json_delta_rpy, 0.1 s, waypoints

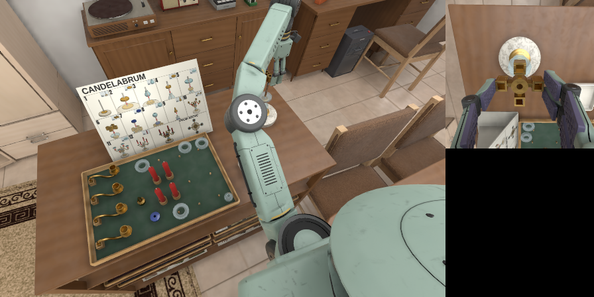R 799 -196 234, 0 -1 -100, -100 -9 0, 68. Base. Camera 211 206 763, 52 -19 -83, -32 -95 2

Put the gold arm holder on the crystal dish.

{"arm": {"position": {"x": 0.2, "y": 0.0, "z": -6.8}, "rotation": {"roll": 0.0, "pitch": 0.0, "yaw": 0.1}, "grip": 0.52}, "base": {"forward": -0.6, "left": 0.2, "turn_left": 0.0}}
